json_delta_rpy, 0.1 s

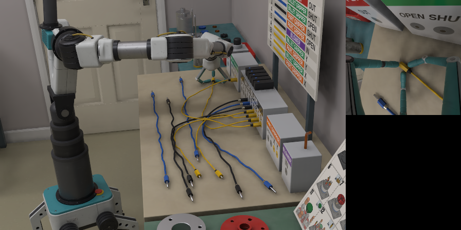R 711 -41 -10, 29 46 -84, -44 -72 -54, 24, tips 0 -19 167, 16 10 167, -16 9 168. Base. Camera -250 -1906 877, 33 83 -45, 91 -40 -6

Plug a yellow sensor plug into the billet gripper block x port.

{"arm": {"position": {"x": 0.1, "y": 0.1, "z": -0.3}, "grip": 0.16, "thumb": {"thumb_x": 0.0, "thumb_y": 2.0, "thumb_z": 1.0}, "index": {"index_x": -2.4, "index_y": -1.9, "index_z": 0.2}, "middle": {"middle_x": 2.5, "middle_y": -2.6, "middle_z": -0.6}}}
